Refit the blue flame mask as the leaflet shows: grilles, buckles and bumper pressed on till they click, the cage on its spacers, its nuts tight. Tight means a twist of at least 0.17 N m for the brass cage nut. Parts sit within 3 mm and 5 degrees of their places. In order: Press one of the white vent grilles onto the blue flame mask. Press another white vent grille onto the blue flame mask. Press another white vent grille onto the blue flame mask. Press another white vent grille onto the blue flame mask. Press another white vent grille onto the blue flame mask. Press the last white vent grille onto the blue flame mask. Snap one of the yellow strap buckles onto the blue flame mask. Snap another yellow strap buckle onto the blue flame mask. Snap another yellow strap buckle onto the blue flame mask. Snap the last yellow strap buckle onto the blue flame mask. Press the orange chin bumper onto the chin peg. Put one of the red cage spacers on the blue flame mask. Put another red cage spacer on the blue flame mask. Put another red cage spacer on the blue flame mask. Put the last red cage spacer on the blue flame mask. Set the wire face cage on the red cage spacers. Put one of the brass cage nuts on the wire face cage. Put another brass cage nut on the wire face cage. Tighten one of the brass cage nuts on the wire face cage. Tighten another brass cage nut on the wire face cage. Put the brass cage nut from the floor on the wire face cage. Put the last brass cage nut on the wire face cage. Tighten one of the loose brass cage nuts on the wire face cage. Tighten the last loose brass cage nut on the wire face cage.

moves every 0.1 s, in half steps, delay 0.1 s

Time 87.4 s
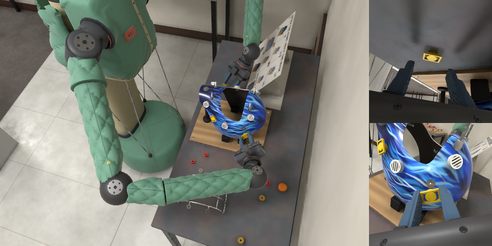C558 R535784411494525597585450519029e413747345 L524821503448578465556500417054e555707628

hold
hold
R499498503
hold
R496500512
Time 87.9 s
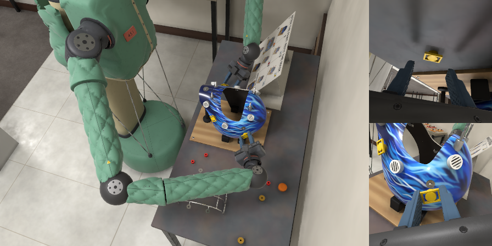C558 R535784411493525597585450519029e414747345 L524820503448578465556500417054e555707628

R494502530
R493502539
R496502534
R497502527
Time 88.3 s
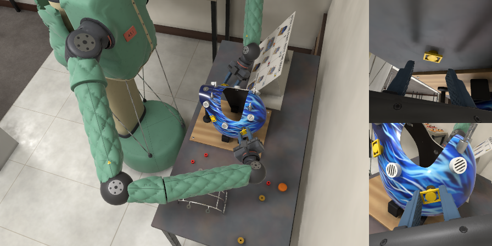C558 R534785417494525597585450519029e414748345 L524820503448578465556500417054e555707628

R496504523
R497502514
R496500512
hold
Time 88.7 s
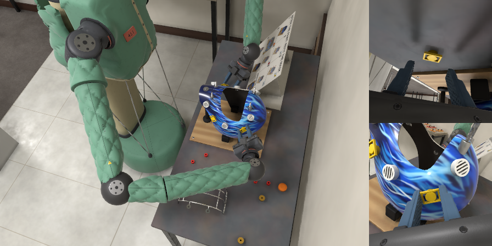C558 R534785420494525597585450519029e414749345 L524820503448578465556500417054e555707628

hold
R497500508 L497512503
R495498504 L496526501
L496526501
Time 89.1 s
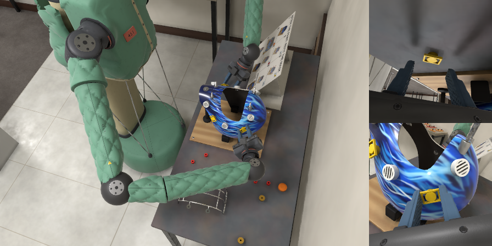C558 R534785420494525597584450519029e414749345 L524822503448578465556500417054e555708628

R495498504500498500515 L498516501500500500460
R496498506500500500509 L498506501500500500460
L498500501500500500460
L498498501499500498460
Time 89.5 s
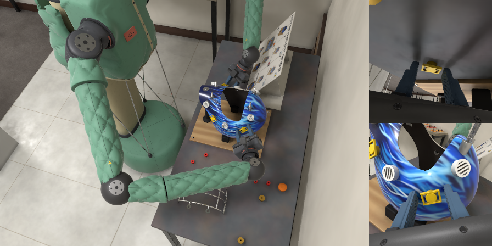C558 R533785420494525597584450519044e413750346 L524826503447577465556501417030e555711627

hold
R500498500 L499498503500500500500
R499496498 L499494503
R500492483 L498472501
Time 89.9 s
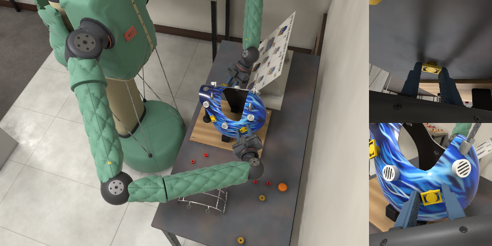C558 R533785420494525597585450519038e413750346 L523826503448578465556500417029e555711627

R502490465498500501512 L497444499494506496500
R508488441496498500500e520486501 L499418496481524484500
R516490423489498498520e525474499 L497402493466544472500
R524500427476500494500 L496406491458554462500
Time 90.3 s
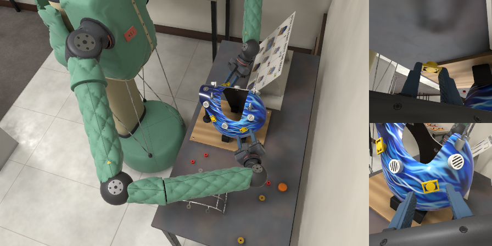C558 R535784410493528596584450520058e414748345 L523812503450578463545487412029e554706631

R529510440466498494500 L496416489457558459500
R537518450461498493500 L497420486456562457500
R541524455460498491500 L496420484458562456500
R540528459460496491500 L493420481460562455500e495486510
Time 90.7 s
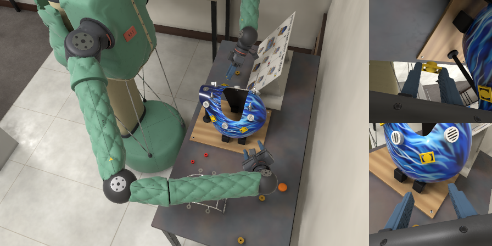C558 R541786398494547588582452531058e419740344 L523796500456580459501455411029e550701639

R539528462459496494500 L492420478461564453500e499484503
R540528464459498494500e557474515 L492420473461564453500e499484496
R542530463461498493500e553476516 L491422471461562453500e502488495
R541528461461496493500 L494418468463562452500e504488494
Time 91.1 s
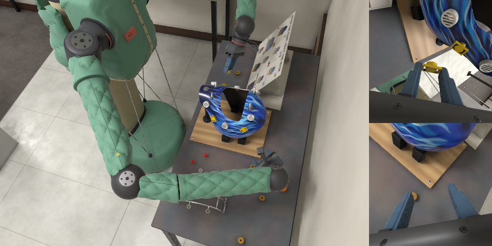C558 R551794388495573568579461548058e427735345 L522777494465581453439442446029e548697641

R542532463459496494500 L500420466464562450500e506492487
R543530460459496494500 L519428461464562450500e509494484
R543532462459496494500 L540444459464562450500e510502481
R541532461459496494500 L564480465466560449500e510522481
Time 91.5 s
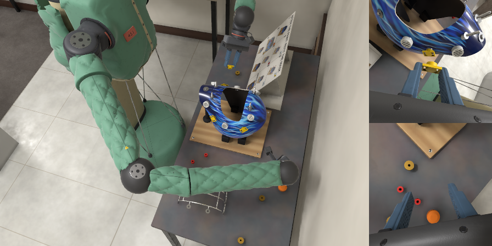C558 R561801379497590544575473560058e436729348 L524762487472579446407464496029e549694640

R540536464459494494500 L580516474467560446500e508542488
R537536467460494496500 L584542485466560444500e505552496
R532542473462496495500 L581554493467558442500
R525544476466496496500 L581560493470556438500
